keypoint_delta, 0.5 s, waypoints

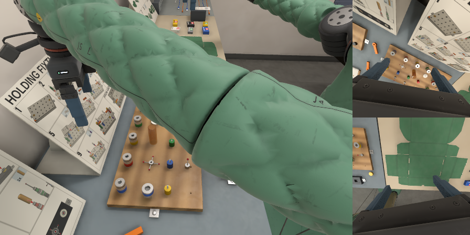R 54 243 985, 0 100 0, -22 0 98, 110. L -201 291 369, 0 100 0, -22 0 98, 110. Base. Camera 516, 0 67 74, 100 -1 0

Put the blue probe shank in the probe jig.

R499499499500501500500501500 L530510480512500449488500551 B500500500
